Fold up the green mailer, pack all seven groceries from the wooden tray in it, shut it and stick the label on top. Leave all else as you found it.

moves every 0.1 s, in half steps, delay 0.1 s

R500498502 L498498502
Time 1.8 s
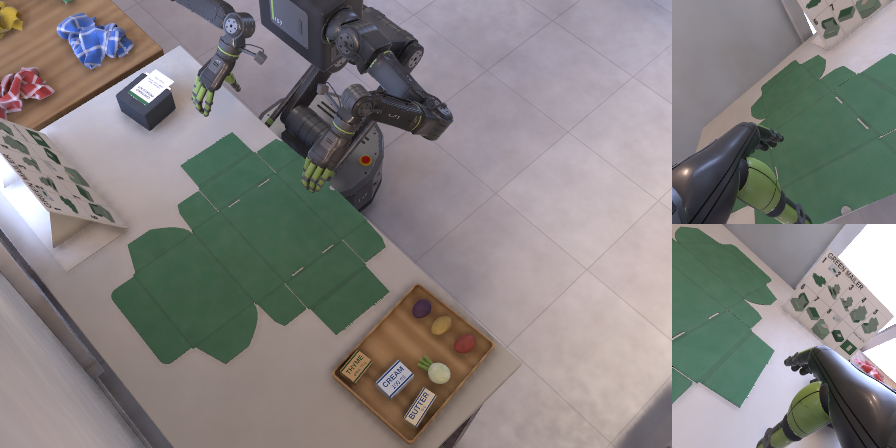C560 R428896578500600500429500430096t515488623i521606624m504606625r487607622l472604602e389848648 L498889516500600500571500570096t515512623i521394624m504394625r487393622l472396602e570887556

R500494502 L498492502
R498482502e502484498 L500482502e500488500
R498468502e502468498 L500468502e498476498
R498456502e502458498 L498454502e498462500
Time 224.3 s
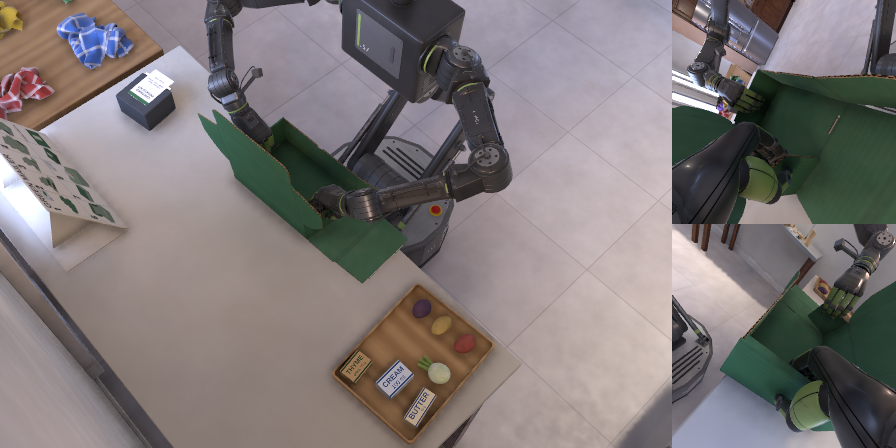C560 R455919555500600499573500431003t516541620i522558623m504559623r488559620l473562609e429866644 L501912496471595489546504412000t516455620i521442624m504443623r487440622l472438609e593843486

Lt504473483i499521490m501506497
Lt504471482i498523489m501509496r500503500l500503500
Lr500503500
Li499524489l500503500
Lt504470482m500509497r500502500
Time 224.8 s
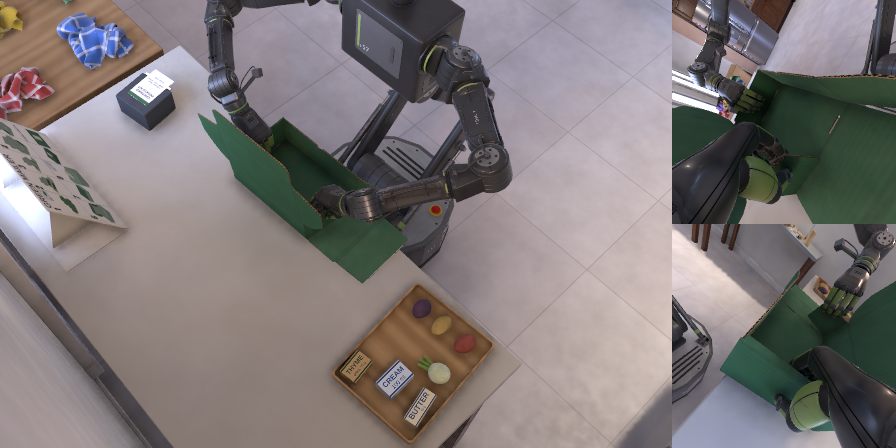C560 R455919555500600499573500431003t516541620i522558623m504559623r488559620l473562609e429866644 L501912496471595489546504412000t517455620i522443624m505444623r487444622l472443609e593843486

hold
hold
L505504503494500503500i497524488m500509495r501507497l500501500
L507508505491498507500
L509512509489500510500e519496503
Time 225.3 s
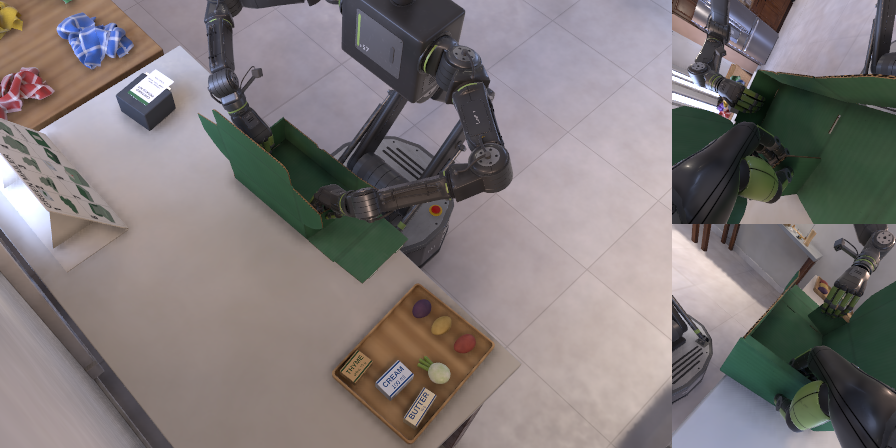C560 R455919555500600499573499431003t516541620i522558623m504559623r488559620l473562609e429866644 L501912496470595488546504412000t517455621i522443624m504445624r487446622l472444609e594843486

L511518508487500510500
L511524506491500507500
L509532503t504469481r501504498
L507538503t505468480i498522490m501509496r501505498
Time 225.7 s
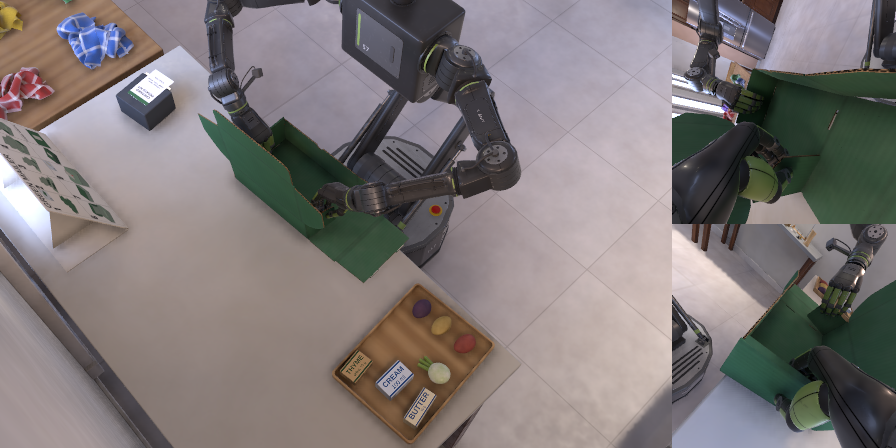C560 R455919555500600499573499431003t516541620i522559623m504559623r487560620l473562609e429866644 L502912497462590480547501412000t516455621i521444624m504445623r488447622l472445609e598842487

L508544501
L508544501
hold
hold
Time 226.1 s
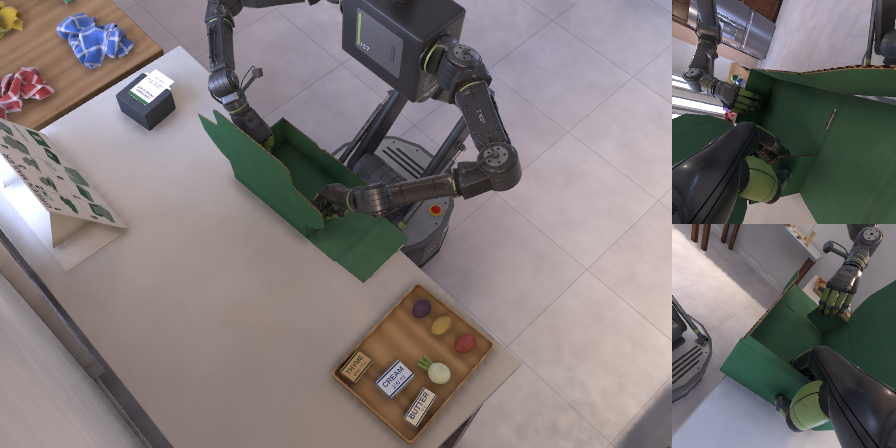C560 R455919555500600499573499431003t515541620i522559623m504559623r487560620l473562609e429866644 L502914497461590480547501412000t514455620i523443625m504445623r488447621l472445609e598843487

R507512495
R510502488
R512500486
R514500486t505530483i498487494m501493497 L508536499
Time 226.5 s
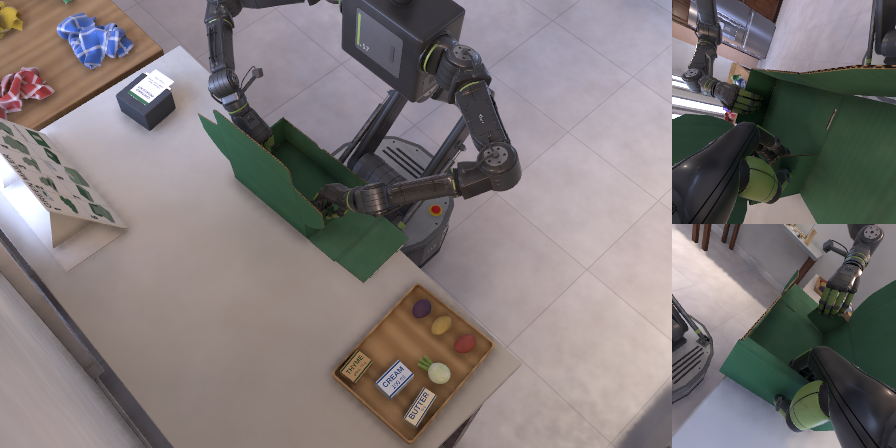C560 R455919555500600500573500431003t516540621i522558623m504558623r488559620l473562609e429866643 L501914497461590480547501412000t515455620i523443625m504445623r488448621l472445609e598843487

Rt503524488i499492496m501496498r500499500 L510540498
Rt502516493i499495498m500498499 L510544496
Rt501506498i501498500m500499500
Rt500499500i501501500m499501500r500501500l500501500
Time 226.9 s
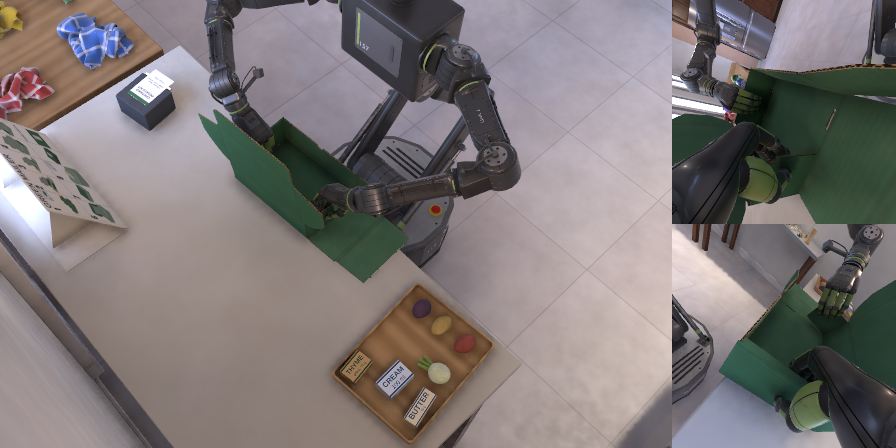C560 R456919555499600501573501431004t515538621i521557623m504558623r487559620l473562609e429866642 L502915497461590480547501412000t514455620i523443625m504445623r488448621l472445609e598844487

Rt500499499i501504500m500504500r500504500l500504500
Rt500500499
Rt500502499i500502500m500502500 L502522498499500496500
hold
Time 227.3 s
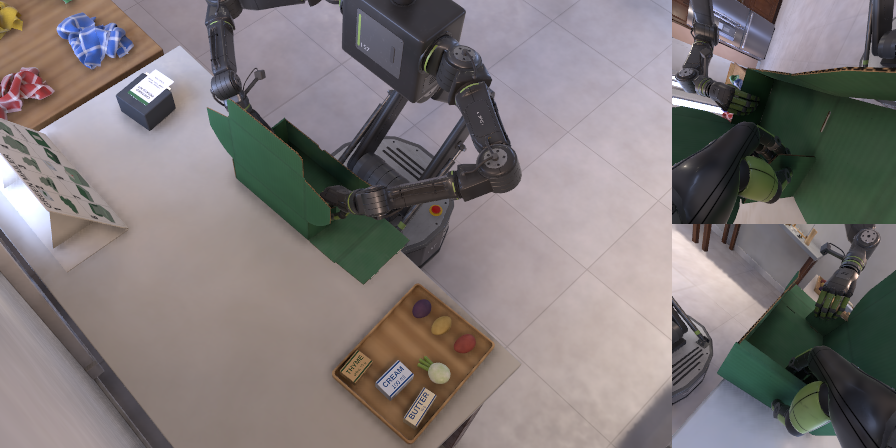C560 R457919554500600500573501431014t516533622i522561623m504562623r487562620l473565609e429866641 L503917497461590481547501412000t515455620i523442625m504445623r488447622l472445609e598844486

Rt500504499
Rt500499502i499506502m500503502r500500501l500499500
Rt500501501i499503501m500502501r500499501l500498500
Rt500507499i499500500m501500500
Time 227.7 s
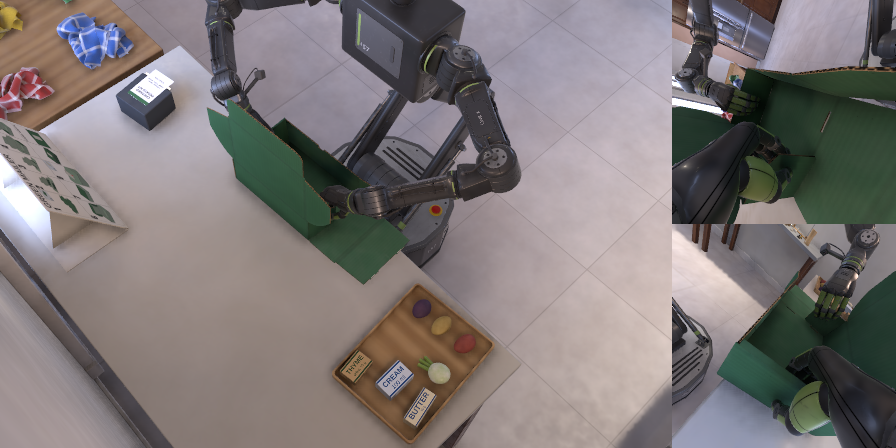C560 R457919554500600500573500431017t515532623i521564624m504563625r487563621l472565609e429866641 L502917497462590481547501412000t515455620i523442625m504445623r488448621l472445609e598844486

Rt501511497i500495499m500497499
Rt501508498i500497500m500498500
Rt500506499i500499500l500499500
Rt500502499i500501500r500499500
